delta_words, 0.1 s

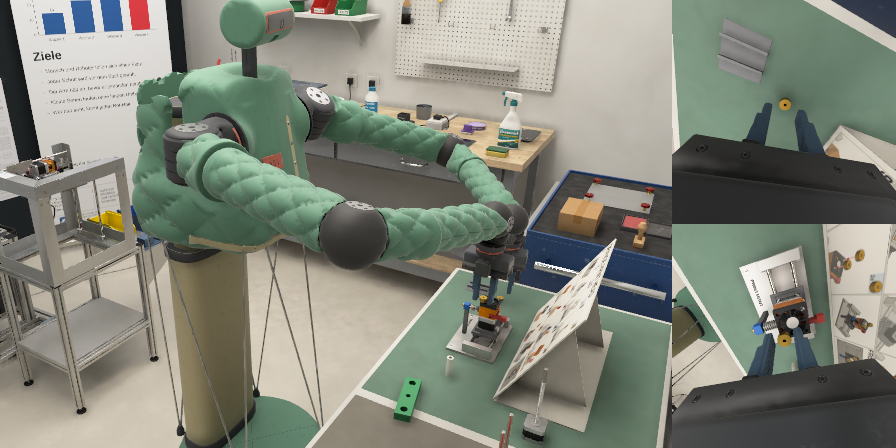R 372 767 1276, -1 100 0, 84 0 -54, 27. L 476 853 1471, -1 100 0, 93 0 -36, 34. Base. Camera 900, 0 41 91, 100 -1 0

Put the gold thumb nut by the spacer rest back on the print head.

R up 1 ccw 28 L right 0
